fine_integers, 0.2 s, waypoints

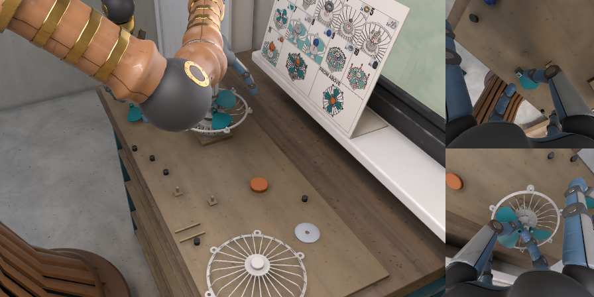R 615 6 163, 2 3 -100, 21 98 4, 8, tips 0 -13 180, 126 0 173, 0 15 179, -121 0 174. L 458 239 73, 0 6 -100, 100 4 0, 30, tips 0 25 178, 146 0 158, 0 -25 179, -139 0 164. Base. Camera 230 -881 819, 33 68 -65, 90 -43 0
61457,563,16278,3366,31107,546,812,0,-1284,17951,12601,12,17291,-4,1489,17913,-12121,-2,17431,45829,23938,7257,-21504,-22289,-670,3014,0,2460,17841,14571,11,15774,-11,-2515,17858,-13902,14,16366,0,0,0

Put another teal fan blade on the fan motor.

65227,3727,13605,-919,31024,442,0,0,-737,17592,13179,12,16820,-58,646,17491,-12113,-2,17438,45551,24357,6751,-21477,-22253,-710,3013,0,2468,17842,14669,12,15747,-12,-2524,17855,-14600,14,15809,-4,70,-2
